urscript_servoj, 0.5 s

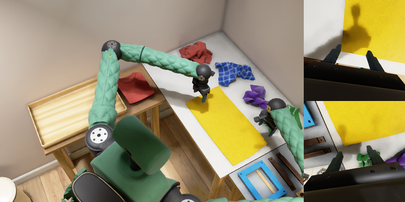R joints 88 50 -91 105 88 -88 -105, 775 -246 100, 0 0 -100, 34 94 -1, 70. L joints 94 45 -98 111 -90 84 -133, 724 157 99, 0 1 -100, -34 -94 -1, 74. Torso joints 592. Base. Camera -242 -414 1620, 41 41 -82, 67 -74 -4
servoj([1.5440, 0.8679, -1.5847, 1.8261, 1.5360, -1.5419, -1.8368]) # right
rq_move(93) # right
servoj([1.6355, 0.7800, -1.7044, 1.9430, -1.5715, 1.4730, -2.3267]) # left
rq_move(85) # left
set_torso([0.592])
set_base([0.000, 0.000, 0.0000])

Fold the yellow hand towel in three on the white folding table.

servoj([1.5101, 0.8025, -1.5902, 1.7968, 1.5057, -1.5123, -1.8154]) # right
rq_move(98) # right
servoj([1.5906, 0.6541, -1.7025, 2.0213, -1.6210, 1.4579, -2.0992]) # left
rq_move(96) # left
set_torso([0.602])
set_base([0.000, 0.000, 0.0001])
